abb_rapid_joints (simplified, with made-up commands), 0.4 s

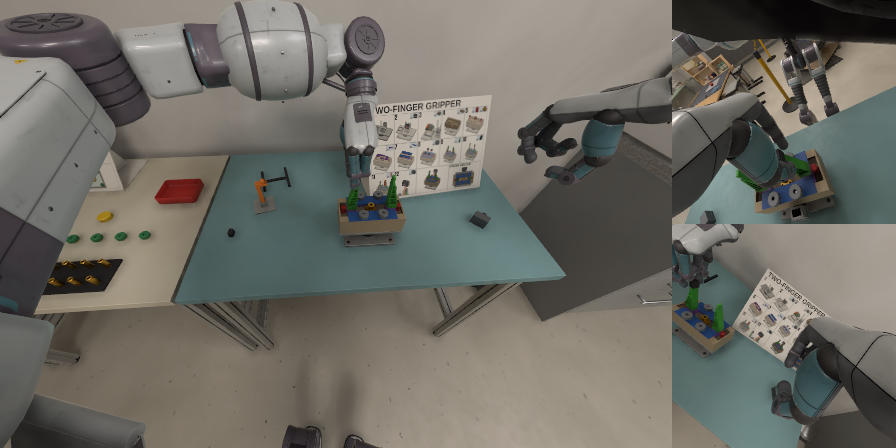R joints 124 77 -84 125 84 -66 25, 614 -299 299, 0 0 -100, 90 43 0, 13, tips 24 34 133, 26 82 135, 9 54 93. L joints 121 31 -96 90 133 -95 -100, 632 51 214, -4 1 -100, 93 36 -3, 13, tips 22 -34 153, 24 -78 155, 9 -56 79. Torso joints 458. Base. Head 11 51. Camera 203 13 561, 62 12 -77, 18 -98 0
T_ROB_R: MoveAbsJ [124.0,77.0,-84.3,125.1,84.3,-66.5,25.4], v10, fine, tool0;
T_ROB_R: g_MoveTo 13.4;
T_ROB_R: Set_thumb [24.2,34.2,132.8];
T_ROB_R: Set_index [25.7,81.7,135.1];
T_ROB_R: Set_middle [8.9,54.4,92.7];
T_ROB_L: MoveAbsJ [121.2,31.1,-96.0,89.7,133.1,-95.5,-99.7], v10, fine, tool0;
T_ROB_L: g_MoveTo 12.9;
T_ROB_L: Set_thumb [21.7,-33.7,153.1];
T_ROB_L: Set_index [23.8,-78.3,154.8];
T_ROB_L: Set_middle [9.1,-55.7,78.9];
Set_torso [458.3];
Set_base [0.0,0.0,0.0];
Set_head [10.6,50.7];

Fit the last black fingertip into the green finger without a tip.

T_ROB_R: MoveAbsJ [124.0,77.1,-84.2,125.0,84.4,-66.5,25.3], v10, fine, tool0;
T_ROB_R: g_MoveTo 13.9;
T_ROB_R: Set_thumb [24.3,34.2,132.8];
T_ROB_R: Set_index [25.2,82.4,135.5];
T_ROB_R: Set_middle [8.9,54.4,92.8];
T_ROB_L: MoveAbsJ [120.1,40.0,-97.3,95.2,130.5,-97.6,-105.2], v300, fine, tool0;
T_ROB_L: g_MoveTo 20.9;
T_ROB_L: Set_thumb [21.7,-29.1,153.1];
T_ROB_L: Set_index [22.2,-87.5,154.8];
T_ROB_L: Set_middle [8.6,-53.9,89.8];
Set_base [-0.1,0.0,0.0];
